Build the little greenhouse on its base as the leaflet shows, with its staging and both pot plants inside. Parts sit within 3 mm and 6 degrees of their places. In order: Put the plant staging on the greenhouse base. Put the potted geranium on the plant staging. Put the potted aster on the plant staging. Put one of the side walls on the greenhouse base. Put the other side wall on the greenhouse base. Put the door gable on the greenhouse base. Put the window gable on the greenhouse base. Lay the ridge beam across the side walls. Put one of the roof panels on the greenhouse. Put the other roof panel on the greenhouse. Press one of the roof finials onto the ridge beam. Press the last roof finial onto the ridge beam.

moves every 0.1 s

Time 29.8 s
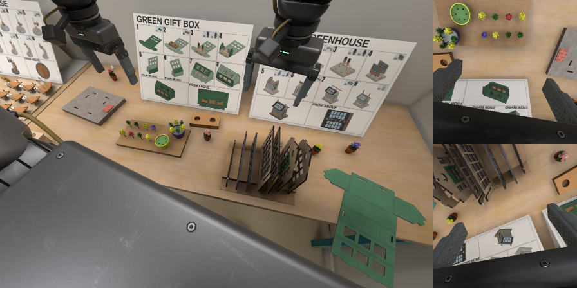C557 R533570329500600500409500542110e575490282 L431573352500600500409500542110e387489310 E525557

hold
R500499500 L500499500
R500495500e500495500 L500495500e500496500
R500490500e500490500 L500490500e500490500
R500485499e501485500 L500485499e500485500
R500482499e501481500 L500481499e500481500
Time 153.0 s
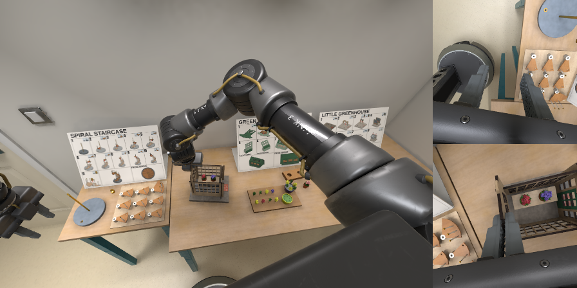C546 R473652363502592538600500495004e519549343 L375630292500600500503500600044e349540242 E480546

R501531500
R501522500e501523500
R501512500
R501507500
R500506500
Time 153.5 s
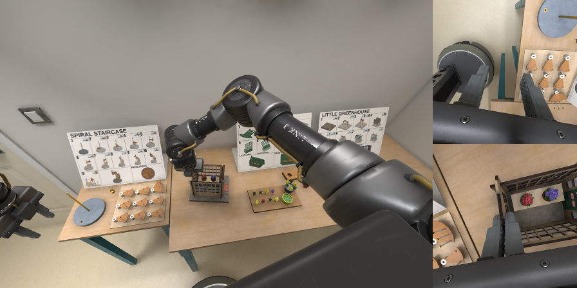C546 R474661363502592538600500495004e519558343 L375629292500600500503500600044e349540242 E480546

R500506500
R500506501
hold
R500502500
hold
hold
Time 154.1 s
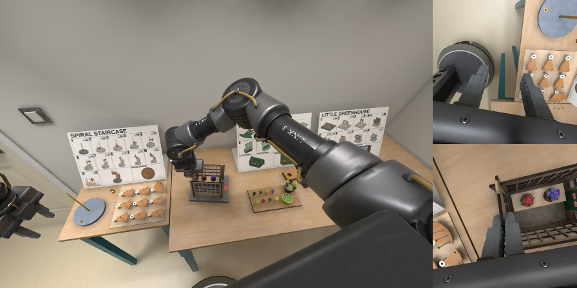C546 R474662363502592538600500495004e519559343 L375629292500600500503500600044e349540242 E480546

R500501499500500500514
R500500499500500500512
hold
hold
R500499500
hold
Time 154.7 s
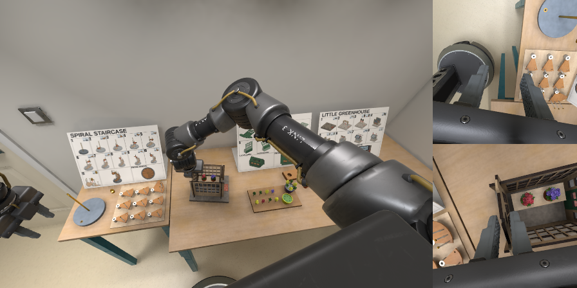C546 R474662363502592538600500495016e519559343 L375629292500600500503500600044e349540242 E480546

hold
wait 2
R500481499500501500500
R505463498500503501500
R526460494498510504500
R551472488496519507500
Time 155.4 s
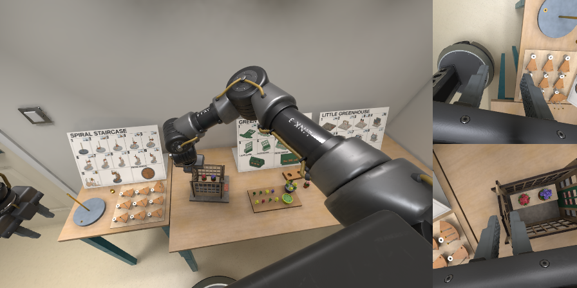C546 R477652362502593538599502490016e524552345 L375630292500600500503500600044e349540242 E480546

R569485486495527510500
R575494486494531511500e571494516
R575500486493534511500
R574503485493537511500
R573507486492540510500
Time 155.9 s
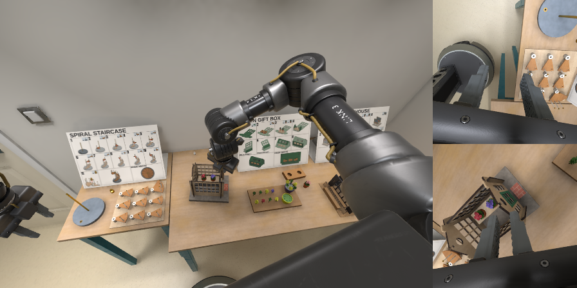C546 R510647355501596528580516442016e558548352 L375629292500600500503500600044e349540241 E480546

R573512488492541509500e577510494
R574515491492542508500
R573518492492543508500
R572521492492544507500
R571524493493544506500e569512470
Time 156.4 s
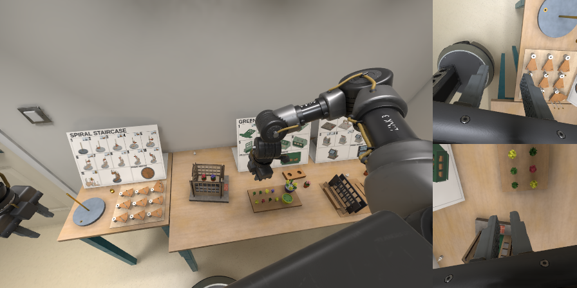C546 R545655351502599513519513403016e596555345 L375629292500600500503500600044e349540242 E480546

R570525494493544504500
R568525495493544503500
R569524495492544501500
R570522496492543500500
R571518496493542499500
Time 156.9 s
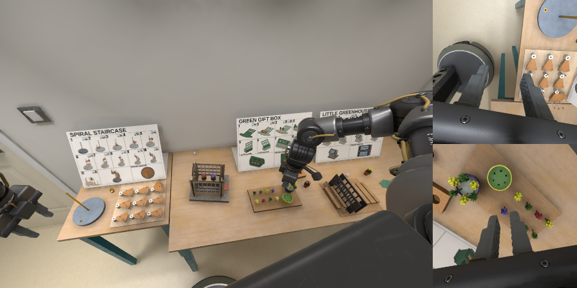C546 R579666349503600499447500415016e622560329 L375628292500600500503500600044e349540242 E480546

R573515496494541499500e531501469
R574511496494538497500
R574508496494536497500
R574507496495533496500
R574507497495530496500
